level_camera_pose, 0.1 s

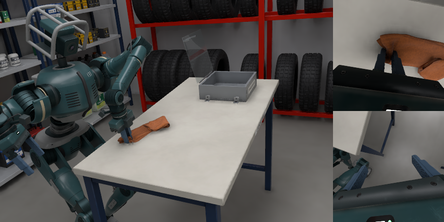R -484 479 871, 42 90 4, 10 0 -99, 110. L -234 595 1201, 10 98 16, 54 -19 82, 15. Base. Camera 1410, -4 37 93, 99 11 0
R379620468542590504510500401110 L442649550510598516554481582015 B500500500

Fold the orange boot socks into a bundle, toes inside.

L442649552512597520553477581008
